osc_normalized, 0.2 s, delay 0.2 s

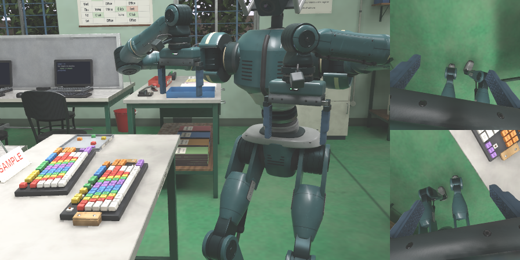R 379 -173 1059, 0 0 -100, 0 -100 0, 110. L 509 193 998, 0 0 -100, 0 -100 0, 110. Base. Camera 1335 392 1224, -85 -46 -25, -47 88 -2

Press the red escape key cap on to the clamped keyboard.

[0.000, 0.000, 0.000, 0.000, 0.000, 0.000, -1.00, 0.000, 0.000, 0.000, 0.000, 0.000, 0.000, -1.00, 0.245, 0.079, -0.074]
